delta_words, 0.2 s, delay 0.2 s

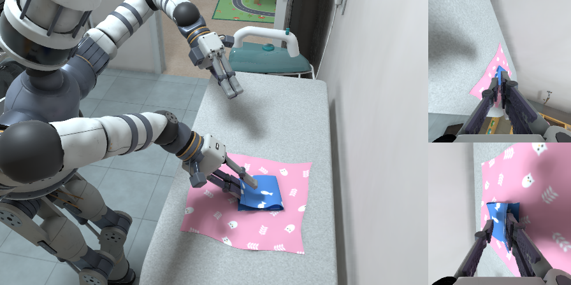R 68 639 552, 75 66 -8, -66 75 4, 24. L 44 544 778, 50 54 -68, 32 -84 -43, 4. Camera 1558, 0 68 73, 100 0 0

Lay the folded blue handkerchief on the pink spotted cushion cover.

R left 1 up 1 tipaway 0 L right 0 open 3
